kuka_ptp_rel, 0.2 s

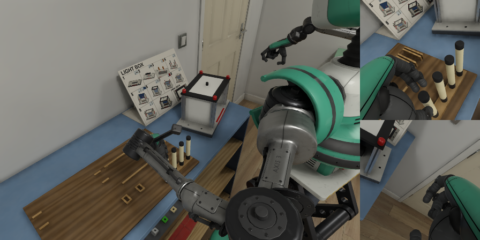R joints 94 84 -82 122 84 -63 20, 442 -277 1141, 0 0 -100, 94 35 0, 30, tips 16 16 107, 16 78 108, 7 43 74, -10 40 66, -21 39 60. L joints 97 129 -107 121 116 -55 -30, 255 430 1017, -8 -33 -94, -97 25 0, 31, tips 15 -24 124, 24 -71 125, 6 -70 125, -10 -40 66, -21 -39 60. Torso joints 354. Base. Camera -204 629 1554, 69 -39 -60, -50 -87 -1

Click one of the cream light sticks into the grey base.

R: GRIP(30.1)
L: GRIP(25.4)
L: SET_thumb({thumb_x -0.2, thumb_y -3.4, thumb_z 0.0})
L: SET_index({index_x 0.0, index_y 5.0, index_z 0.0})
L: SET_middle({middle_x 0.0, middle_y 4.1, middle_z 0.0})
